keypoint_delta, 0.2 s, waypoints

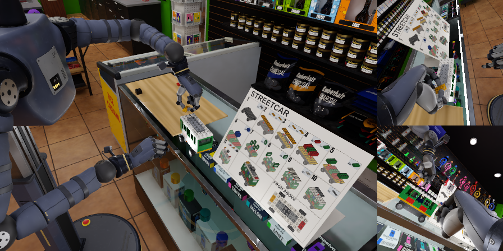R -77 601 698, 78 50 38, 45 -87 22, 0, tips 21 44 80, 18 47 124, 6 43 74, -10 40 66, -22 39 60. L -8 527 850, -19 98 -7, -85 -13 51, 4, tips 18 -32 107, 19 -58 108, 7 -44 69, -10 -41 61, -22 -40 55. Base. Camera 674, 0 58 82, 100 0 0

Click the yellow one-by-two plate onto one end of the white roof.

R501501500t500501500i499499500m500500500r500500500l500500500 L524501467498498506486498506t500498499i500503499m500500501r500500500l501501501 B500500500
